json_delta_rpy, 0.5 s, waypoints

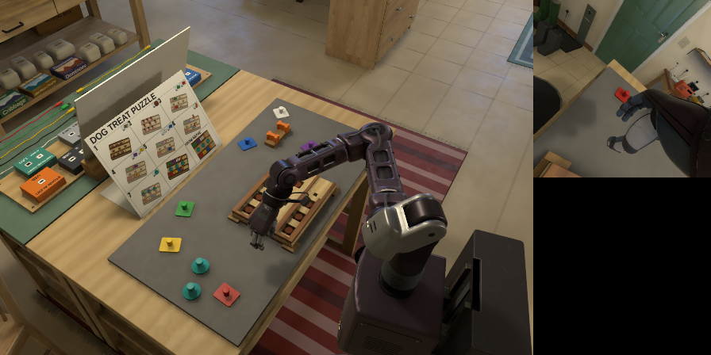R 345 -209 101, 0 -1 -100, 33 94 -1, 34, tips 12 16 105, 20 63 105, 5 62 105, -8 34 56, -18 33 50. Base. Camera 115 467 1120, 22 -65 -73, -95 -32 0

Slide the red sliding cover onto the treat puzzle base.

{"arm": {"position": {"x": 44.8, "y": 108.3, "z": -1.2}, "rotation": {"roll": 0.1, "pitch": 0.0, "yaw": 33.5}, "thumb": {"thumb_x": 0.1, "thumb_y": 0.3, "thumb_z": 0.1}, "index": {"index_x": 0.0, "index_y": -0.8, "index_z": -0.7}, "middle": {"middle_x": 0.0, "middle_y": 0.1, "middle_z": 0.0}, "ring": {"ring_x": -0.1, "ring_y": 0.8, "ring_z": -0.5}, "little": {"little_x": 0.2, "little_y": 0.0, "little_z": 0.1}}, "base": {"forward": 0.1, "left": 0.0, "turn_left": 0.0}}
